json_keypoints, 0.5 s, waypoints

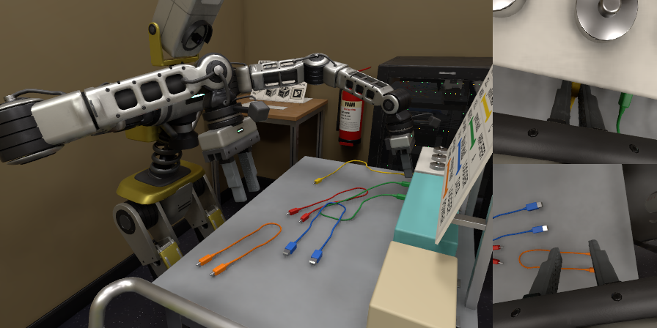R 413 -262 1028, 29 0 -96, 0 -100 0, 36. L 630 281 899, 29 0 -96, 1 -100 0, 11. Base. Camera 701 -727 1292, -49 79 -37, 86 51 -3
{"right": {"points": [378.1, -262.6, 1142.3, 413.4, -234.0, 1027.7, 413.5, -290.3, 1027.5]}, "left": {"points": [596.0, 280.0, 1014.0, 630.6, 265.1, 899.0, 630.3, 296.0, 899.1]}, "base": [0.0, 0.0, 0.000]}

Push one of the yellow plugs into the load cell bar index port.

{"right": {"points": [378.2, -262.8, 1142.2, 413.5, -234.2, 1027.7, 413.6, -290.5, 1027.5]}, "left": {"points": [592.1, 279.6, 1013.5, 627.3, 269.7, 898.8, 627.2, 289.7, 898.8]}, "base": [0.1, 0.0, 0.000]}
